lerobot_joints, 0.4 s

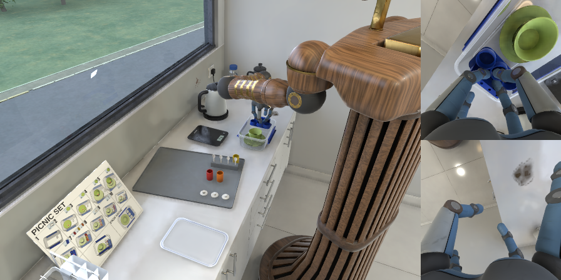R joints 66 77 -97 82 79 -81 49, 695 -539 168, -1 2 -100, 85 -53 -2, 53, tips 0 -37 179, 146 0 158, 0 36 179, -146 0 157. L joints 3 73 -99 74 76 -73 13, 664 -170 104, 1 -6 -100, -48 87 -6, 78, tips 0 20 179, 14 0 181, 0 -77 179, -17 -1 181. Torso joints 502. Base. Camera -478 1032 1102, 67 -47 -57, -59 -81 -2
{"right_j1.pos": 66.5, "right_j2.pos": 77.5, "right_j3.pos": -97.4, "right_j4.pos": 82.2, "right_j5.pos": 79.4, "right_j6.pos": -81.2, "right_j7.pos": 49.4, "right_grip.pos": 27, "right_thumb_x.pos": 0.0, "right_thumb_y.pos": -36.8, "right_thumb_z.pos": 178.8, "right_index_x.pos": 145.6, "right_index_y.pos": 0.1, "right_index_z.pos": 157.8, "right_middle_x.pos": 0.4, "right_middle_y.pos": 36.0, "right_middle_z.pos": 179.1, "right_ring_x.pos": -145.9, "right_ring_y.pos": 0.0, "right_ring_z.pos": 157.4, "left_j1.pos": 3.1, "left_j2.pos": 73.3, "left_j3.pos": -99.5, "left_j4.pos": 74.4, "left_j5.pos": 76.0, "left_j6.pos": -73.1, "left_j7.pos": 13.3, "left_grip.pos": 40, "left_thumb_x.pos": 0.0, "left_thumb_y.pos": 20.1, "left_thumb_z.pos": 179.2, "left_index_x.pos": 14.3, "left_index_y.pos": 0.1, "left_index_z.pos": 181.1, "left_middle_x.pos": 0.0, "left_middle_y.pos": -77.2, "left_middle_z.pos": 178.9, "left_ring_x.pos": -17.0, "left_ring_y.pos": -0.5, "left_ring_z.pos": 180.6, "t1.pos": 502.4, "forward.pos": 0.0, "left.pos": 0.0, "turn_left.pos": 0.0}

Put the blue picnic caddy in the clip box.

{"right_j1.pos": 66.5, "right_j2.pos": 77.5, "right_j3.pos": -97.4, "right_j4.pos": 82.3, "right_j5.pos": 79.4, "right_j6.pos": -81.2, "right_j7.pos": 49.4, "right_grip.pos": 27, "right_thumb_x.pos": 0.0, "right_thumb_y.pos": -37.1, "right_thumb_z.pos": 178.8, "right_index_x.pos": 146.3, "right_index_y.pos": 0.1, "right_index_z.pos": 157.9, "right_middle_x.pos": 0.4, "right_middle_y.pos": 36.4, "right_middle_z.pos": 179.3, "right_ring_x.pos": -146.3, "right_ring_y.pos": -0.1, "right_ring_z.pos": 157.1, "left_j1.pos": 1.6, "left_j2.pos": 69.9, "left_j3.pos": -101.3, "left_j4.pos": 69.9, "left_j5.pos": 74.2, "left_j6.pos": -69.3, "left_j7.pos": 11.6, "left_grip.pos": 40, "left_thumb_x.pos": 0.0, "left_thumb_y.pos": 20.5, "left_thumb_z.pos": 179.1, "left_index_x.pos": 10.2, "left_index_y.pos": -0.2, "left_index_z.pos": 179.2, "left_middle_x.pos": 0.0, "left_middle_y.pos": -77.4, "left_middle_z.pos": 178.9, "left_ring_x.pos": -13.2, "left_ring_y.pos": -0.2, "left_ring_z.pos": 179.0, "t1.pos": 502.2, "forward.pos": -0.1, "left.pos": 0.2, "turn_left.pos": 0.0}
